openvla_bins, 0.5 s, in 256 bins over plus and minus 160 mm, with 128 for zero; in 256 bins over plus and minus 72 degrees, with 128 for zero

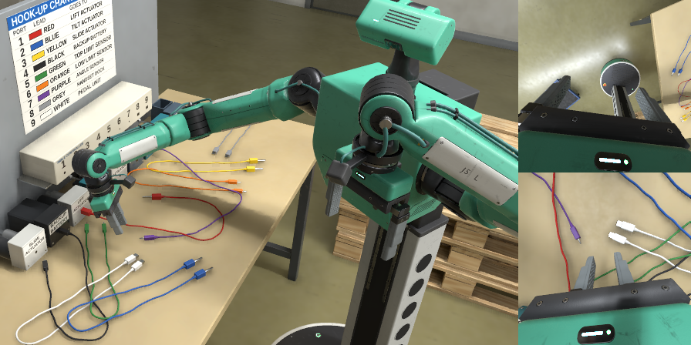R -384 146 1652, 25 82 52, -7 55 -83, 32. L 152 85 908, -8 83 56, -60 -49 63, 110. Base. Camera 1968, 8 -83 -56

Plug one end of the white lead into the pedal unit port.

140 151 119 134 77 93 74 128 128 128 128 128 128 255 128 128 128
